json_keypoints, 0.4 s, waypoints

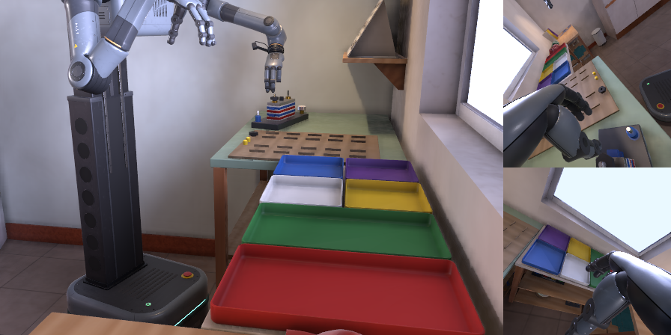R 453 -247 1161, 0 0 -100, 100 0 0, 96, tips 17 -13 122, 29 106 123, 6 107 125, -18 107 121. L 341 441 962, 0 1 -100, -40 92 1, 45, tips 17 -16 123, 26 -77 125, 6 -78 124, -13 -40 66. Base. Camera 1195 -1297 1198, -46 85 -28, 88 47 0
{"right": {"points": [453.4, -246.6, 1281.2, 395.3, -246.6, 1161.3, 511.3, -246.7, 1161.2], "thumb": [16.8, -12.6, 122.0], "index": [29.1, 106.0, 123.5], "middle": [5.6, 106.9, 124.6], "ring": [-18.0, 106.8, 121.1]}, "left": {"points": [340.5, 439.5, 1082.3, 327.6, 470.6, 962.6, 353.5, 410.9, 962.0], "thumb": [17.3, -15.9, 123.3], "index": [26.3, -77.3, 124.8], "middle": [5.6, -77.7, 124.2], "ring": [-13.1, -40.1, 66.3]}, "base": [0.0, 0.0, 0.000]}

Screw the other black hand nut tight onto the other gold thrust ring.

{"right": {"points": [453.4, -246.8, 1281.2, 395.4, -246.8, 1161.2, 511.4, -246.8, 1161.2]}, "left": {"points": [358.8, 307.9, 1022.4, 337.2, 333.2, 902.6, 379.1, 283.4, 902.3], "thumb": [17.2, -16.0, 123.4], "index": [26.1, -77.3, 124.8], "middle": [5.6, -77.6, 124.2], "ring": [-13.2, -40.2, 66.0]}}
